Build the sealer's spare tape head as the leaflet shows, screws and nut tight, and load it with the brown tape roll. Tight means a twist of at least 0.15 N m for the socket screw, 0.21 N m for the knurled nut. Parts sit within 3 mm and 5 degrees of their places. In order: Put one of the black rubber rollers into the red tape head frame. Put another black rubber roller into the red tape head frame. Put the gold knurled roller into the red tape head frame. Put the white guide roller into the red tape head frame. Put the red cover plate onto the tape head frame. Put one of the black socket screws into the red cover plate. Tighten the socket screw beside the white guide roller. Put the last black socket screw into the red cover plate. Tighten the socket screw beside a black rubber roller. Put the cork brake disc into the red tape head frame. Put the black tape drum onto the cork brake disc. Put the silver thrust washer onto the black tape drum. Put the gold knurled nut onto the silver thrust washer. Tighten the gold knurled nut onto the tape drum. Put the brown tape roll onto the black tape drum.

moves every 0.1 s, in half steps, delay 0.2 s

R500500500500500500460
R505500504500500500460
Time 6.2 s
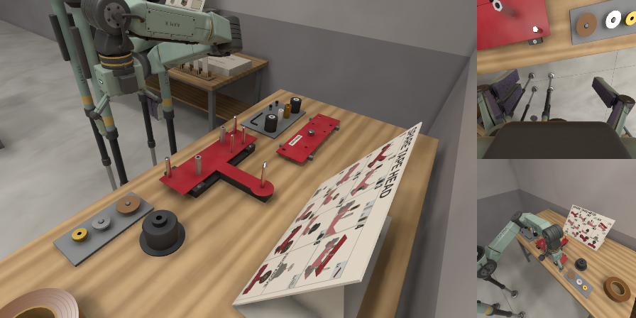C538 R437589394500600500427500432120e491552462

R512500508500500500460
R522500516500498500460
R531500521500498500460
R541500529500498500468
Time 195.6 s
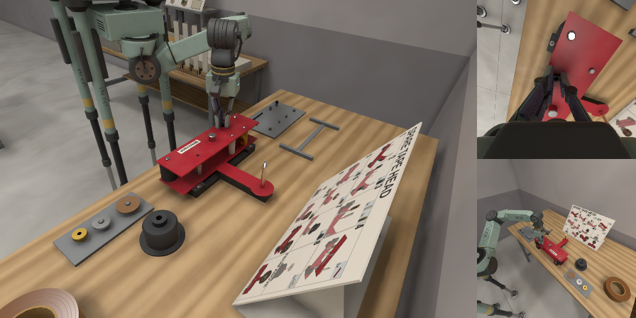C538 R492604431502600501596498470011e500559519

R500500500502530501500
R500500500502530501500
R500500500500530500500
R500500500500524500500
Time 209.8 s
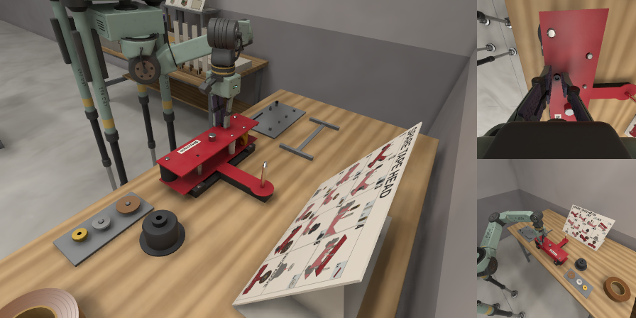C538 R492604431501600501580500439017e501563518

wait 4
R498500499500500500483
hold
hold
R500500500
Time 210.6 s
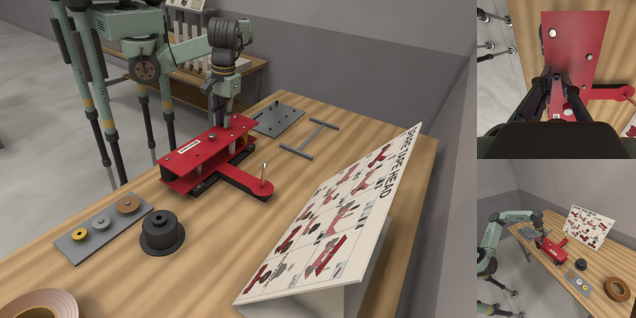C538 R492604431501600501580499440011e501563518

hold
hold
hold
hold
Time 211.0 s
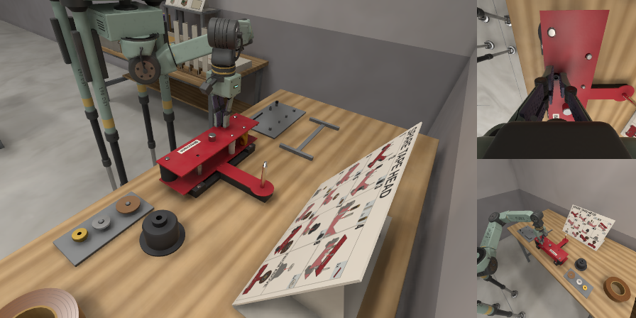C538 R492604431501600501580500440009e501563518

hold
hold
R500500500
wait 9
R500500500501504498500
R500500500501514498500
R500500500500520500500
R500500500499522502500
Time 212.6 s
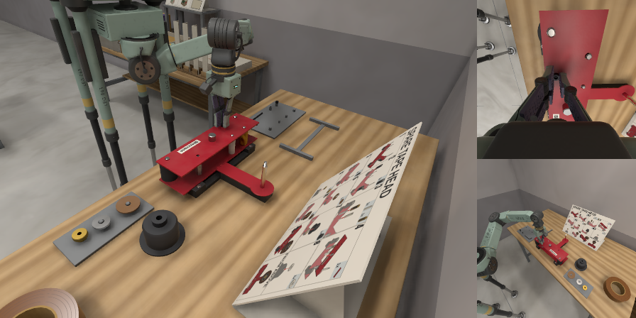C538 R492604431502600501579499438009e501563518

R500500500500524500500
R500500500500524500500
R500500500500520500500
R500500500500514500500
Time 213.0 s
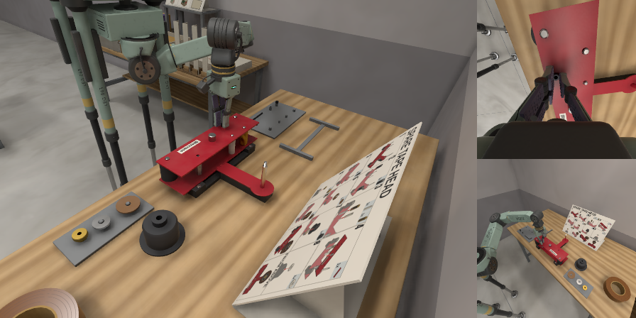C538 R492604431501600500566499425010e502565517

R500500500500510500500
R500500500500508500500
R502500501500508500500
R500500500500510500500
